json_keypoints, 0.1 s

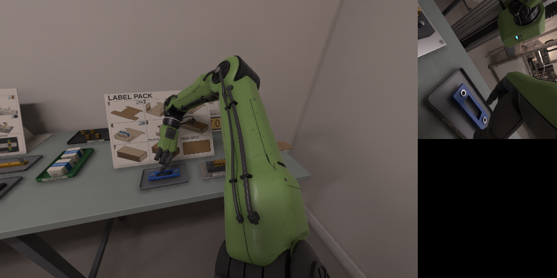R 472 -355 56, 34 32 -88, -70 72 -1, 34, tips 15 13 125, 15 80 126, 6 43 74, -10 40 66. Base. Head -58 31. Camera 97 -77 425, 45 -73 -52, -85 -52 0
{"arm": {"points": [431.2, -394.1, 162.1, 490.8, -374.5, 56.3, 453.1, -335.9, 56.0], "thumb": [15.4, 12.8, 124.9], "index": [15.1, 80.2, 125.6], "middle": [5.9, 43.2, 73.7], "ring": [-9.9, 40.0, 65.9]}, "base": [0.0, 0.0, 0.000], "head": [-1.020, 0.548]}

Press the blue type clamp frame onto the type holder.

{"arm": {"points": [422.9, -397.2, 156.5, 486.7, -373.3, 54.1, 449.2, -334.8, 53.9], "index": [15.2, 80.3, 125.6], "middle": [5.8, 43.2, 73.8], "ring": [-9.9, 40.7, 65.2]}, "head": [-1.018, 0.548]}
